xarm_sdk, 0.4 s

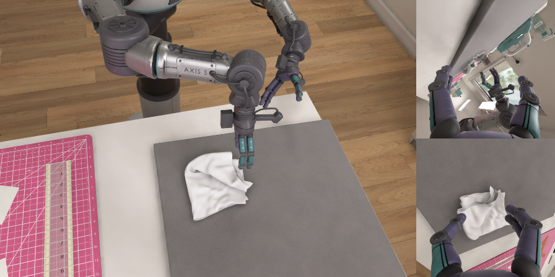R 462 -318 940, 19 -25 -95, 59 -75 31, 52, tips 0 -32 96, 8 32 97, -8 31 97. L 466 -133 921, 23 -93 -29, 74 -3 67, 83, tips 0 50 95, 8 -49 96, -8 -49 96. Camera 583 -679 1510, -28 51 -82, 85 52 3
right.set_servo_cartesian([462.4, -318.5, 940.4, 162.0, 0.2, 38.3])
right.set_gripper_position(535)
right.move_thumb(0.0, -32.3, 96.0)
right.move_index(7.6, 31.5, 96.8)
right.move_middle(-7.6, 31.2, 97.1)
left.set_servo_cartesian([465.9, -132.6, 920.9, 113.5, 42.7, 30.5])
left.set_gripper_position(850)
left.move_thumb(0.0, 50.1, 95.4)
left.move_index(7.6, -49.4, 96.5)
left.move_middle(-7.6, -49.4, 96.5)

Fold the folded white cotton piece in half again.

right.set_servo_cartesian([450.7, -299.1, 942.6, 157.7, 1.1, 25.9])
right.move_thumb(0.0, -32.1, 95.8)
right.move_index(7.6, 32.3, 96.7)
right.move_middle(-7.6, 31.5, 97.1)
left.move_index(7.6, -49.3, 96.5)
left.move_middle(-7.6, -49.3, 96.5)
